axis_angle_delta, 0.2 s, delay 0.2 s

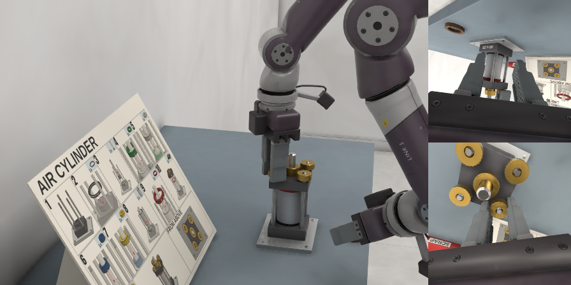R 506 23 138, 0 -1 -100, -66 76 -1, 25. L 350 91 80, 66 -48 -58, 59 81 0, 42. Base. Camera 173 1162 633, 34 -87 -35, -93 -37 1

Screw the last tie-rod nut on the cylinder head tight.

right position: 0.0 -0.1 -0.1; rotation: 0.00 0.01 -1.00 25.4; gripper: 0.0
left position: 0.0 0.0 0.0; rotation: 0.99 0.11 0.03 0.1
